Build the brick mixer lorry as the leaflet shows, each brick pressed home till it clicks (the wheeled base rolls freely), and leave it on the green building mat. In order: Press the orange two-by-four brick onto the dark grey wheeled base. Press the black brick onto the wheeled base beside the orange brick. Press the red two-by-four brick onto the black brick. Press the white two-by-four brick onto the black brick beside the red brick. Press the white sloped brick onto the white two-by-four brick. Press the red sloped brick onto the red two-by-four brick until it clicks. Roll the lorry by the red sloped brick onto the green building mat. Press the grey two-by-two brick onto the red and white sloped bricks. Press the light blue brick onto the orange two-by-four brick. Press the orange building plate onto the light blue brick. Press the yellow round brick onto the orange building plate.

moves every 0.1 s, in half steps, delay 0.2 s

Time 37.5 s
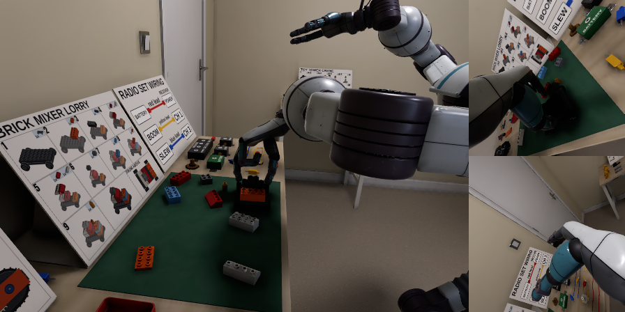C520 R556491526404524483489522597119t521486652i530630654m506630655e699515566 L516587445493589455600505495043t521485653i521397655m509445591e549527354

L456474516499546497500t500509500i500493500
L451490516499556497500t500505500i500496500
L451498516501560498500e503498444
L451502516501560498500e504502442
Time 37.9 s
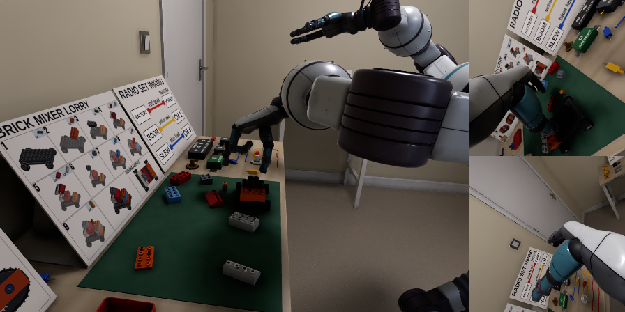C520 R556491526404524483489522597119t521486652i530630654m506630655e699514566 L506581449480589458593503463060t521497653i521387655m509446592e550522347

L451500516500560500500e504510446
L450502517500560500500e504514449
L449502516501560498500e504520454
L448502514501560498500e503518463
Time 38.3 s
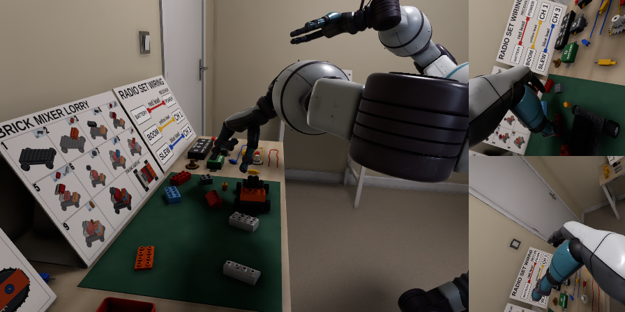C520 R556491526404524483489522597119t521486652i530630654m506630655e699514566 L494580454463588472563502423060t521497653i521387655m509446592e550522337

L448502514503560499500e502518473
L448500514503560499500
L451502513501556498500e499516497
L452502514500552500500e498516508
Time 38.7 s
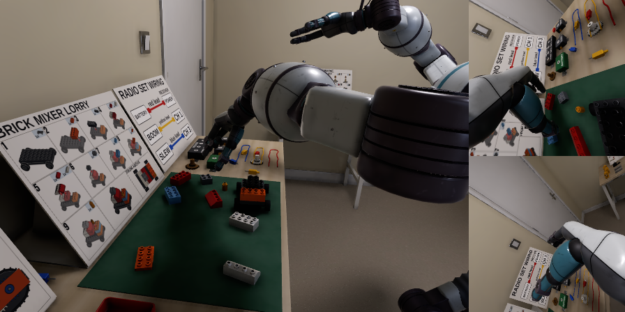C520 R556491526404524484489522597119t521486652i530630654m506630655e699514566 L483581458455589490524501403060t521497653i521387655m509446593e550526332

L455500513502550501500e494532518
L455504513500550500500
L453502512500550500500
L452508514498550499500
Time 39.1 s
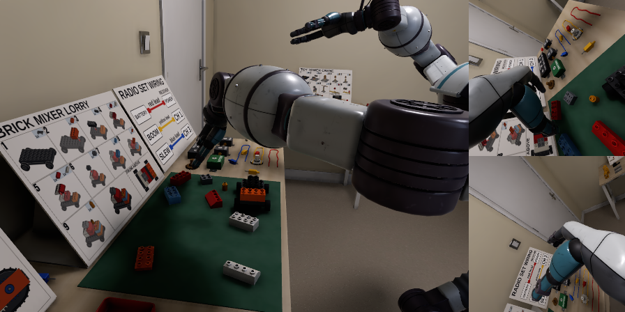C520 R556491526404524484489522597119t521486652i530630654m506630655e699514566 L473581462454589507486501401060t521497653i521387655m509446593e550532336

L452516514499548502500e495538580
L461532514499538502500e498518575
L471542511499524502500e501506558
L485538505e501502531
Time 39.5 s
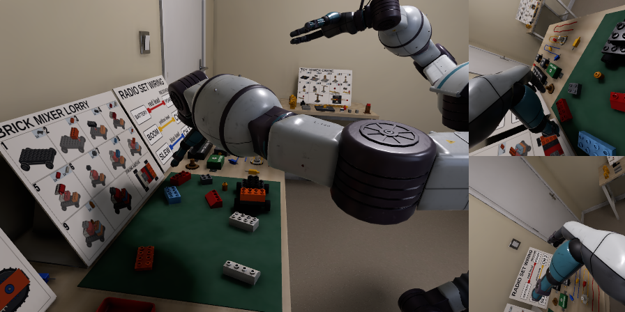C520 R556491526404524484489522597119t521486652i530630654m506630655e699514566 L464586466459589522455501411060t521497653i521387655m509446593e549541352

L496530500499502502500e500504507
L501518498
hold
hold
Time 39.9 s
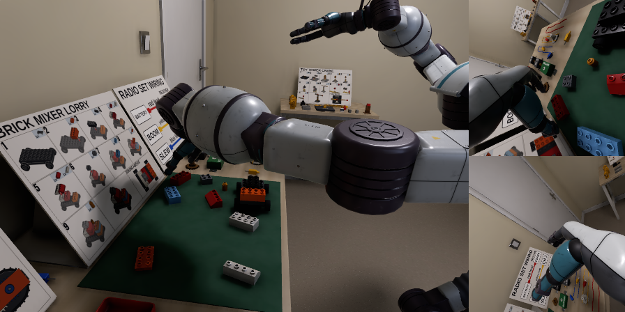C520 R556491526404524484489522597119t521486652i530630654m506630655e699514566 L463591466459588522453500412060t521497653i521387655m509446593e549542356

L498516499t500499500i500499500
L497530501500498500500t500495500i500503500
L497532501t500495500
L497526501t500495500i500503500
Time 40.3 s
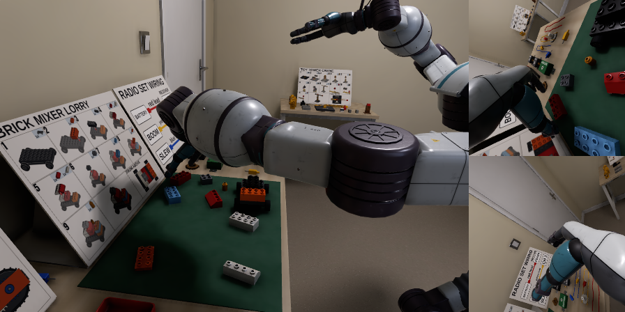C520 R556491526404524484489522597119t521486652i530630654m506630655e699514566 L463595466459589522453500412057t521495653i521388655m509446593e549544356

L498520499t500495500i500504500
L500516500
Lt500496500i500504500
Lt500496500i500504500
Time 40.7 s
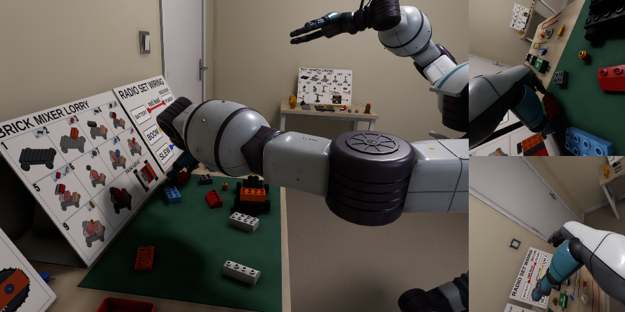C520 R556491526404524484489522597119t521486652i530630654m506630655e699514566 L462599466459588522454500411050t521490653i521392655m509446593e549547356

Lt500496500i500504500
Lt500496500i500504500
Lt500496500i500504500
Lt500496500i500504500
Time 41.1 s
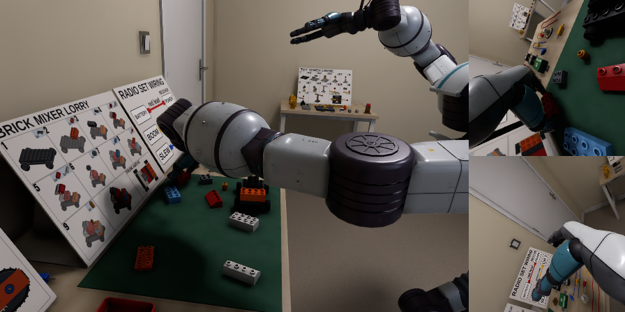C520 R556491526404524484489522597119t521486652i530630654m506630655e699514566 L462599466459588522454500411042t521484653i521398655m509446593e549547356

Lt500496500i500505500
Lt500496500i500505500
Lt501493499i501507499
Lt501481497i502519497m500500497
Lt502469494i504530494m500501496
Lt502468493i504531493m500500496
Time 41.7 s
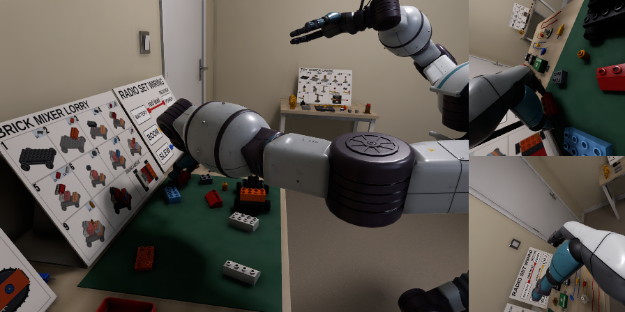C520 R556491526404524484489522597119t521486652i530630654m506630655e699514566 L462599466459588522454500411036t521481653i521402654m509446591e549547356

Lt503466493i505533493m500500496
L500498500m500500496
L500492500m500500496
L500480500m500500496
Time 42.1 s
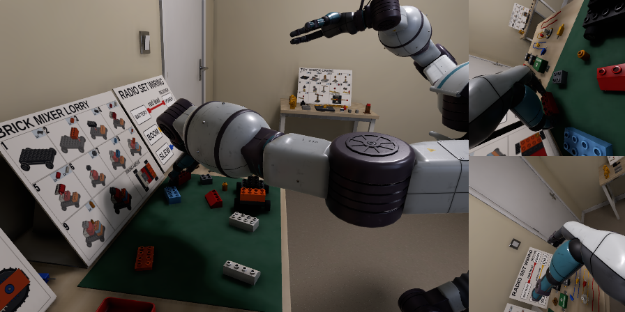C520 R556491526404524484489522597119t521486652i530630654m506630655e699514566 L462599466459588522454500411035t521480653i522403654m509446585e549547356

L503468499499496502500
L510452499500484500500m500500496e497460466
L517442494500470500500e496442447
L527444490500458500500e501426436
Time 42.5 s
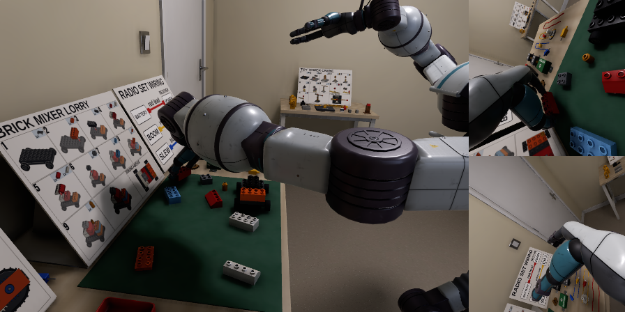C520 R556491526404524483489522597119t521486652i530630654m506630655e699515566 L463591466457588518462500408035t521480653i522403654m509446581e549542353

L534454490500452500500m500498498e507404441
L539466488502452501500e510388455
L542474488503454499500e515388470
L543484486501454498500e520398486
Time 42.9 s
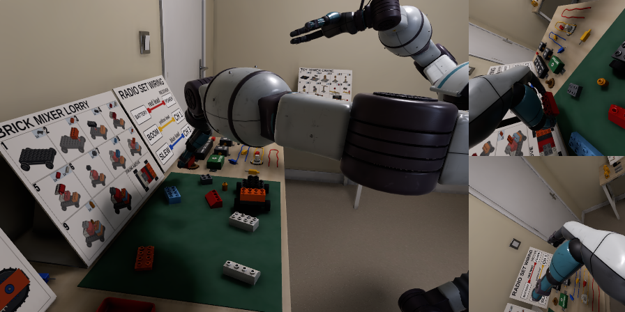C520 R556491526404524483489522597119t521486652i530630654m506630655e699514566 L469582463453588503492499400036t521480653i522403654m509444578e550521341

L540486484501454498500e518426490
L544488484501454498500e511462490
L546492481501450498500e509472493
L546492481500446500500e508466510
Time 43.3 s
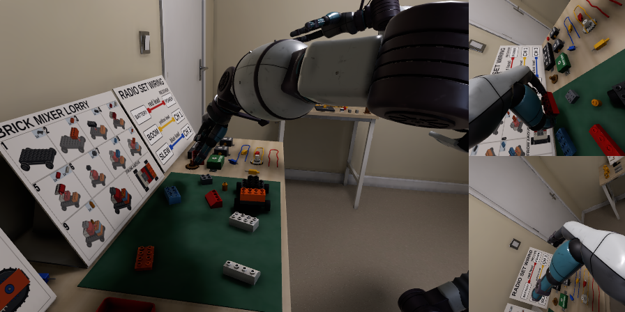C520 R556491526404524483489522597119t521486652i530630654m506630655e699515566 L480579458456589485531500405036t521480653i522403654m509444578e553505338

L548494482500446500500e510458522
L551498481500446500500
L551498481498446499500
L549500480498446499500
